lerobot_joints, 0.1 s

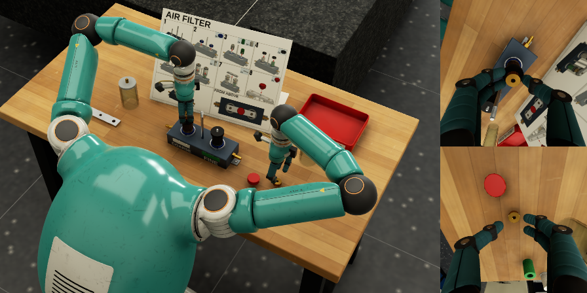R joints 128 95 -87 134 107 -84 65, 384 -252 896, 0 0 -100, 100 0 0, 33, tips 0 -26 146, 12 24 147, -12 25 147. L joints 134 58 -74 117 -66 92 122, 396 61 966, 0 -1 -100, 85 53 0, 26, tips 0 22 144, 12 -22 146, -12 -21 146. Torso joints 354. Base. Camera -653 -660 2337, 55 32 -77, 50 -86 0
{"right_j1.pos": 128.1, "right_j2.pos": 94.8, "right_j3.pos": -86.8, "right_j4.pos": 133.6, "right_j5.pos": 106.7, "right_j6.pos": -84.1, "right_j7.pos": 65.0, "right_grip.pos": 26, "right_thumb_x.pos": 0.0, "right_thumb_y.pos": -26.1, "right_thumb_z.pos": 145.9, "right_index_x.pos": 11.5, "right_index_y.pos": 24.3, "right_index_z.pos": 146.8, "right_middle_x.pos": -11.5, "right_middle_y.pos": 24.6, "right_middle_z.pos": 146.5, "left_j1.pos": 133.7, "left_j2.pos": 58.3, "left_j3.pos": -73.6, "left_j4.pos": 117.2, "left_j5.pos": -66.3, "left_j6.pos": 91.8, "left_j7.pos": 122.0, "left_grip.pos": 21, "left_thumb_x.pos": 0.0, "left_thumb_y.pos": 22.2, "left_thumb_z.pos": 144.5, "left_index_x.pos": 11.5, "left_index_y.pos": -21.6, "left_index_z.pos": 145.8, "left_middle_x.pos": -11.5, "left_middle_y.pos": -20.7, "left_middle_z.pos": 145.7, "t1.pos": 354.1, "forward.pos": 0.0, "left.pos": 0.0, "turn_left.pos": 0.0}

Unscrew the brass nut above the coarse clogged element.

{"right_j1.pos": 127.9, "right_j2.pos": 94.7, "right_j3.pos": -86.9, "right_j4.pos": 133.7, "right_j5.pos": 106.6, "right_j6.pos": -83.9, "right_j7.pos": 65.0, "right_grip.pos": 26, "right_thumb_x.pos": 0.0, "right_thumb_y.pos": -26.6, "right_thumb_z.pos": 145.7, "right_index_x.pos": 11.5, "right_index_y.pos": 24.2, "right_index_z.pos": 146.8, "right_middle_x.pos": -11.5, "right_middle_y.pos": 25.1, "right_middle_z.pos": 146.6, "left_j1.pos": 131.2, "left_j2.pos": 57.2, "left_j3.pos": -70.6, "left_j4.pos": 117.0, "left_j5.pos": -67.6, "left_j6.pos": 94.1, "left_j7.pos": 93.1, "left_grip.pos": 26, "left_thumb_x.pos": 0.0, "left_thumb_y.pos": 25.3, "left_thumb_z.pos": 145.2, "left_index_x.pos": 11.5, "left_index_y.pos": -24.1, "left_index_z.pos": 146.6, "left_middle_x.pos": -11.5, "left_middle_y.pos": -24.6, "left_middle_z.pos": 146.5, "t1.pos": 355.1, "forward.pos": 0.0, "left.pos": -0.1, "turn_left.pos": 0.0}
